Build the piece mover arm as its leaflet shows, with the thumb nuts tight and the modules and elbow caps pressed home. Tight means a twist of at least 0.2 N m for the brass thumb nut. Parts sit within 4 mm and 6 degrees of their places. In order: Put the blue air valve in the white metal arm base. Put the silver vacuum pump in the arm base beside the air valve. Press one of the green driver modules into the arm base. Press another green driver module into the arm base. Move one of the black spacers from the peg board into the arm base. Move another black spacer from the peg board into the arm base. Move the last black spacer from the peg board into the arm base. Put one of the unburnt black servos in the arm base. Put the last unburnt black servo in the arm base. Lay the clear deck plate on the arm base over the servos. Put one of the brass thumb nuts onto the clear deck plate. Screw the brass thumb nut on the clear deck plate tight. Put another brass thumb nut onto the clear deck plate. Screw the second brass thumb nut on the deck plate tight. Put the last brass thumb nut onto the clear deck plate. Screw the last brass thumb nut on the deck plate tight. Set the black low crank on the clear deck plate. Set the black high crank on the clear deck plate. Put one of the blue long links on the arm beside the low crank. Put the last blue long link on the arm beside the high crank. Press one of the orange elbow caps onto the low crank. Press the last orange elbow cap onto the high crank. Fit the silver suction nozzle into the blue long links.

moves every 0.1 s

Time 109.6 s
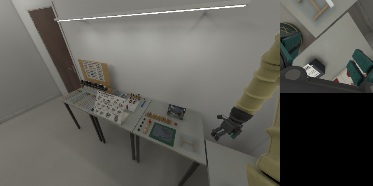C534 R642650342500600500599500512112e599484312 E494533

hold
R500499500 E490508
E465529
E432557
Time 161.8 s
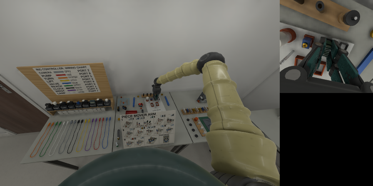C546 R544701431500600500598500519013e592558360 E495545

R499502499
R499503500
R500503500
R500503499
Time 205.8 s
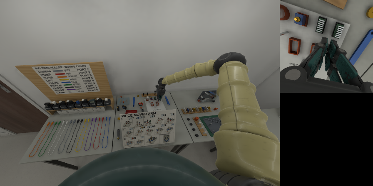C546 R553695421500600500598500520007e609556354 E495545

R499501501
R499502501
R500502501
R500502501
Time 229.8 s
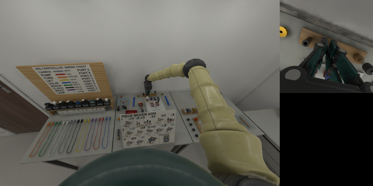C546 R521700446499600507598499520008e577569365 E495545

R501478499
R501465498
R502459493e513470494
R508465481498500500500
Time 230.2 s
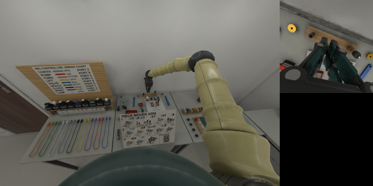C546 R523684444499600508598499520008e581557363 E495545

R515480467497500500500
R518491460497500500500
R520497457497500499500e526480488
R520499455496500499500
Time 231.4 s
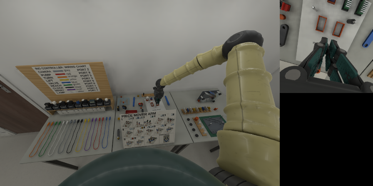C546 R543682399500600500598500520008e604533350 E495545

R500504499
R499503500
R499503500
R500502501
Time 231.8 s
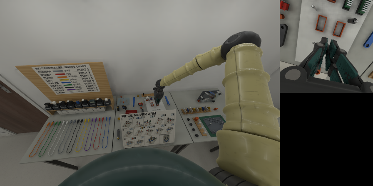C546 R543684399500600500598500520008e604534350 E495545

R500501501
R500501500
R500501500
Re502504500
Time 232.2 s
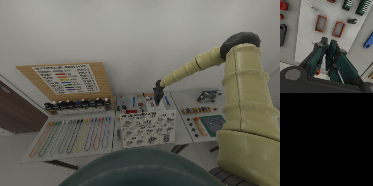C546 R543684400500600500598500520008e604535351 E495545

hold
hold
hold
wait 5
R499500499501500500500
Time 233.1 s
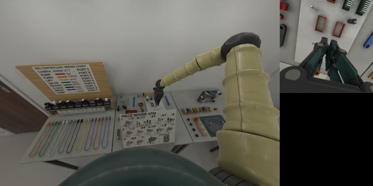C546 R543684400500600500598500520008e604535351 E495545

R499501498502500500500
R498501498502500500500
R498500499502500500500
hold
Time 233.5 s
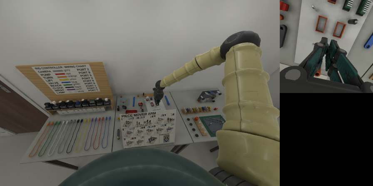C546 R543684399500600503598500520008e603534351 E495545

hold
hold
R500500500
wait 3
R499501499
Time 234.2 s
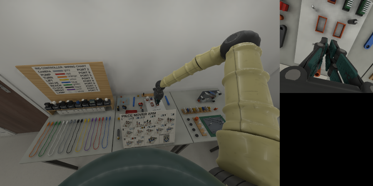C546 R543685399500600503598500520008e603534351 E495545

R499502500
R500503500
R501503500
R501503499
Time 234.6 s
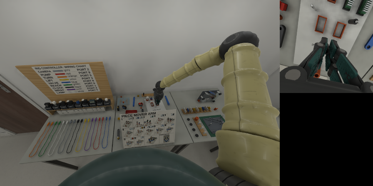C546 R543686399500600503598500520008e602534351 E495545

R500504500
R499505500
R499505500
R500504500
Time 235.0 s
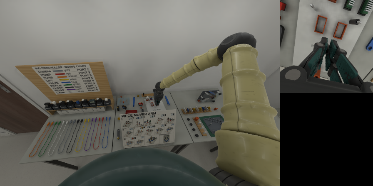C546 R543688399500600503598500520008e602535352 E495545

R500504499
R500504499
R500504500
R500504500
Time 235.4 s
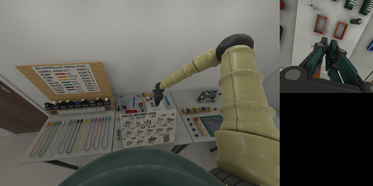C546 R543690399500600503598500520008e601537352 E495545

R500504500
R499504499
R499504499
R499504500e502505501
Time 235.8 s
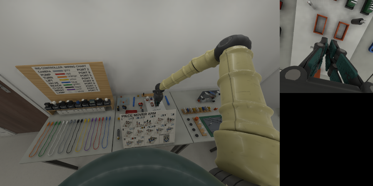C546 R543692399500600503598500520008e600538353 E495545

R499504500
R500504500
R500504500
R499504500
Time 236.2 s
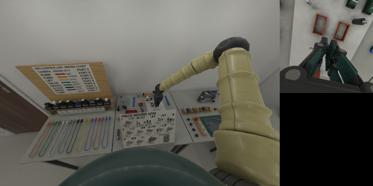C546 R543694399500600503598500520008e600540354 E495545

R499503499
R500503499
R500504500
R500504500
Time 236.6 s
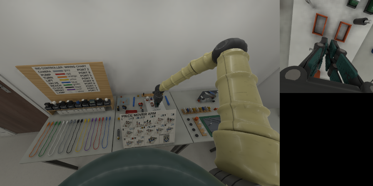C546 R543696399500600503598500520008e600541354 E495545

R499503500
R499503500
R500504500
R500505500
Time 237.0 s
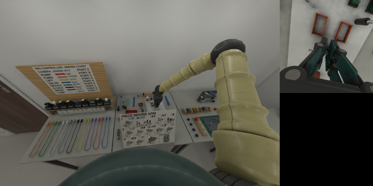C546 R543698399500600503598500520008e599542355 E495545

R500505500
R500503500
R500502500
R500502500
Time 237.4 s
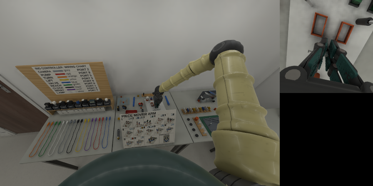C546 R543699399500600503598500520008e598543355 E495545

R500502500
hold
hold
R500500500500500500516
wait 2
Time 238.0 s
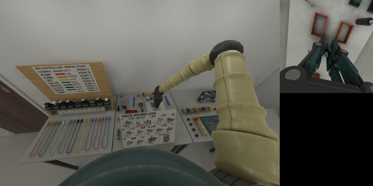C546 R543699399500600503598500520024e598543355 E495545

R499498500
R499490500
R500481500e508489493
R499470501
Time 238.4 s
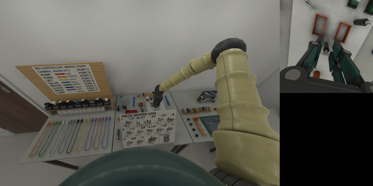C546 R543695399500600503598500520024e600540354 E495545

R496463505
R487470517e501489497
R480484528500500500505
R477495535
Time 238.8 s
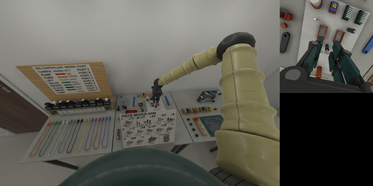C546 R538683407500600504598500520025e600536353 E495545

R475499536501500500500e480515512
R474499535502500500497
R475500533
R474501533502500500500e478518511
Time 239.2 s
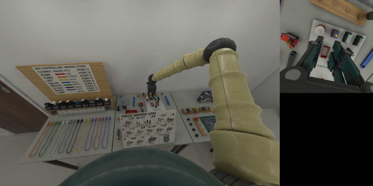C546 R527683422500600504598499520026e590543358 E495545

R474501534
R476501535502500501500
R476501535
R478509531
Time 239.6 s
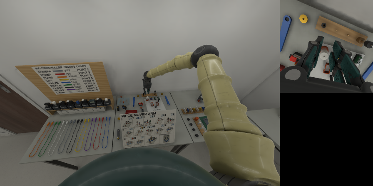C546 R516683437499600506598500520025e579551362 E495545

R482518526501500500505e477531509
R489525517
R497528508
R500523502
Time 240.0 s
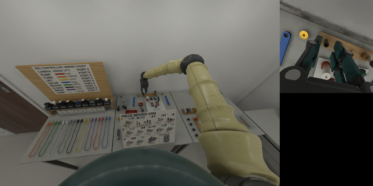C546 R511691444499600506598500520031e571564365 E495545

R500516500501500500497
R500509500
R500506500
R500503500
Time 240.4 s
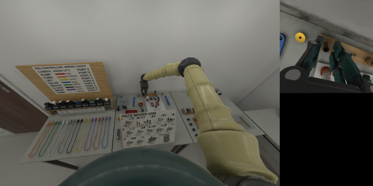C546 R511698445499600506598500520027e569567365 E495545

R500502499
R500501499
R500502499
hold
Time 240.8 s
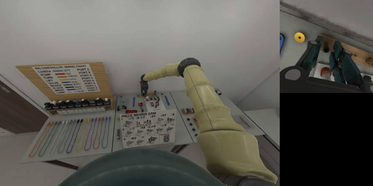C546 R511699445499600507598500520027e569568366 E495545

hold
hold
R498499501
R497499502
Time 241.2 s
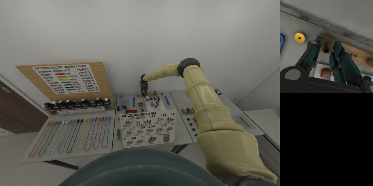C546 R510699445499600507598500520027e569568366 E495545

R497499502
hold
hold
R501500499500500500472
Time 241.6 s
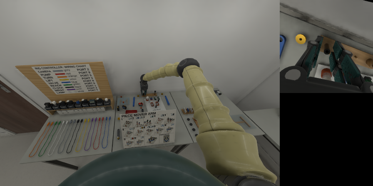C546 R510699446499600506598500520027e568568366 E495545

hold
hold
hold
hold
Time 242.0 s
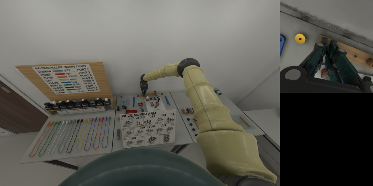C546 R510699445499600506598500520007e569568366 E495545

hold
R500491500e504496499
R500480500
R500467500
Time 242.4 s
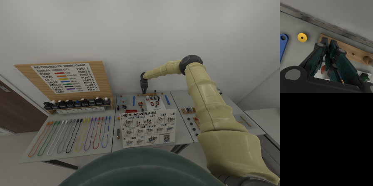C546 R510691445499600507598500520007e570564365 E495545

R501460497e510472497
R505465488498500499500
R511475480497500499500
R516489471496500500500
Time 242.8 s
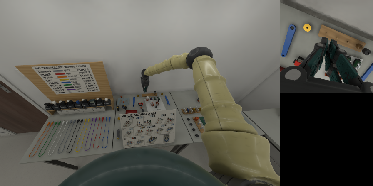C546 R513681441500600505598499520007e576553363 E495545

R520496465496500500500e526482491
R520500462
R518500462497500499500e523485491
R516501466
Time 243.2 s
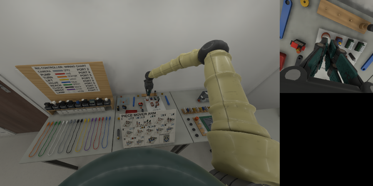C546 R522679423500600501598499520007e586544359 E495545

R514502473
R510505481
R505507489
R501507495
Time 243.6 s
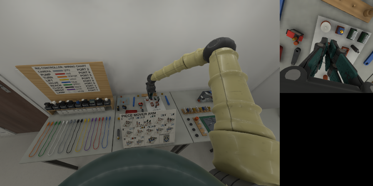C546 R526681416500600500598500520007e590541357 E495545

R500505498
R500503500
R500502500
hold
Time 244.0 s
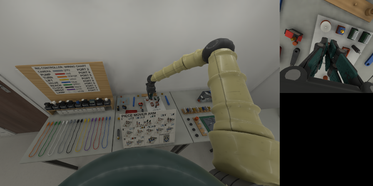C546 R526683416501600500598499520007e590542358 E495545

R500501499
R500501500
R499501500
hold
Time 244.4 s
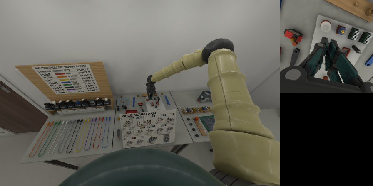C546 R526684416501600500598499520007e590542358 E495545

hold
hold
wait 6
R499502499500500501500
hold
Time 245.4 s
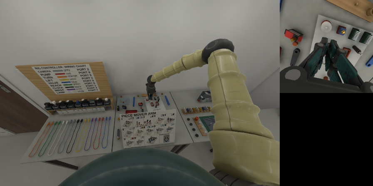C546 R526684416500600500598500520007e590543358 E495545

hold
R499500500
hold
R500501500
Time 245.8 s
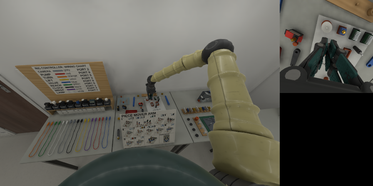C546 R526684416500600500598500520007e590543358 E495545

R500503500
R500504499
R500504499
R500504500
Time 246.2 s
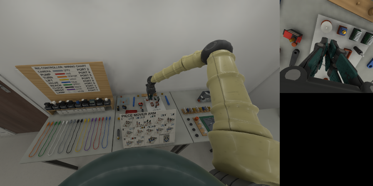C546 R526686416500600500598500520007e590544358 E495545

R500504500
R500504499e502506501
R499504500
R500504500
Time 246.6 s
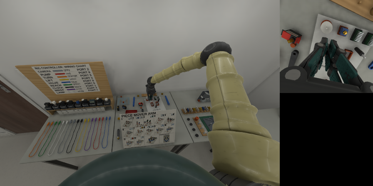C546 R526688416500600500598500520007e590546359 E495545

R500504500
R500504500
R499504500
R499504499
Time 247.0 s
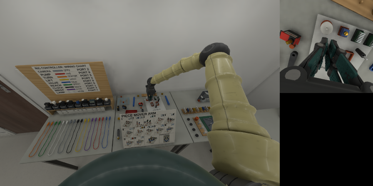C546 R526690416500600500598500520007e589547359 E495545

R500504499
R500504500
R500505500
R500505500
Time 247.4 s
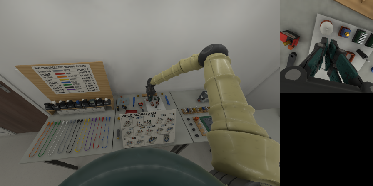C546 R526692416500600500598500520007e589548360 E495545

R500504500
R500503500
R500503500
R500504500
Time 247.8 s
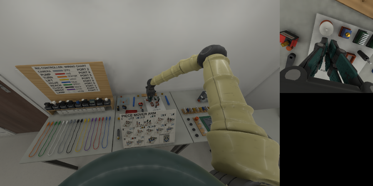C546 R526694416500600500598500520007e588549360 E495545

R500504500
R500504500
R500504500
R500505500
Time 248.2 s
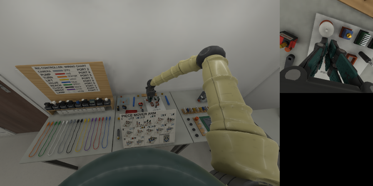C546 R526696416499600500598501520007e588551360 E495545

R500505500
R500504500
R500504500
R500504500
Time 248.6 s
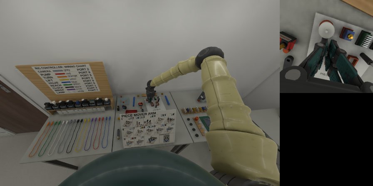C546 R526698416500600500598500520007e587552361 E495545

R500504500
R500503500
hold
hold
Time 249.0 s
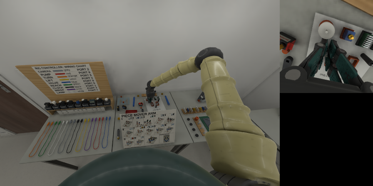C546 R526699416500600500598500520007e587553361 E495545

R500501500499500500515
hold
hold
R499498499
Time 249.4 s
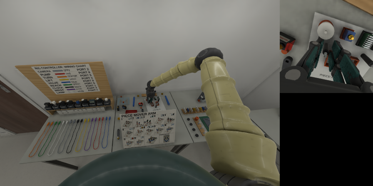C546 R526699416499600499598501520022e587553361 E495545

R498488499e504493498
R497477500
R494466499500501500500e503477494
R487462496
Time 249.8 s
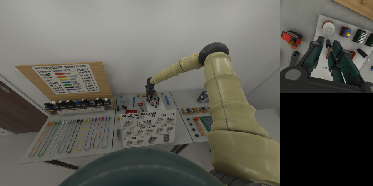C546 R524687415499600500598501519022e588547359 E495545

R473472492500501499500e488480498
R459486489500502499505
R452497487
R451499487500501500500e466498506
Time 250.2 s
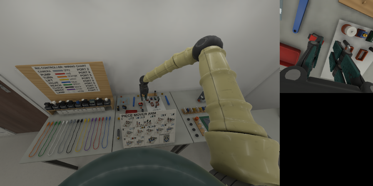C546 R506682410500600500599500517027e578540360 E495545

R452499487500501500500
R454499487500501500503
R454499488500501500500e467501504
R452499488500502501503
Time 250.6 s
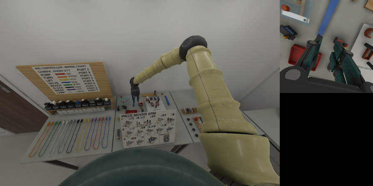C546 R488682405501600500599499515030e562541362 E495545

R452500488
R452500487500501500503e463505501
R453499487500501500500
R453499486500501500500
